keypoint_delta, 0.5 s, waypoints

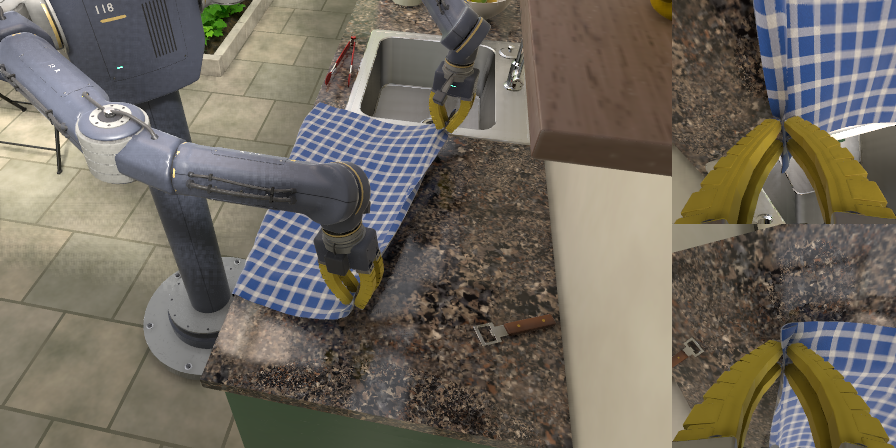R 38 757 530, 17 98 -10, -89 20 41, 1. L 269 761 1036, -1 100 0, -91 -1 42, 1. Camera 837, 0 73 68, 100 0 0

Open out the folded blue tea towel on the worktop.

R534550483558467463569476457 L563540466498500501507499497
